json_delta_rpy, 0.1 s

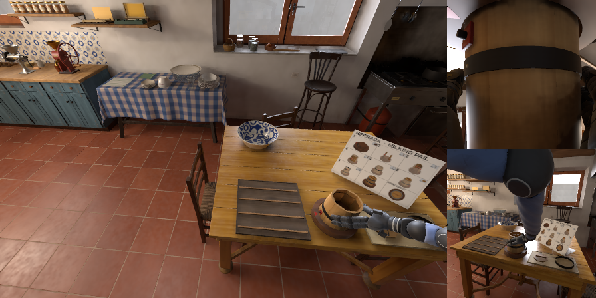R 792 -369 899, 41 72 -56, -84 54 8, 148, tips 0 -85 179, 15 85 179, -15 85 179. Base. Camera 134 19 1736, 70 27 -66, 35 -94 -1

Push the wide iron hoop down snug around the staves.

{"arm": {"position": {"x": 0.0, "y": -0.2, "z": -1.1}, "grip": 0.87}}
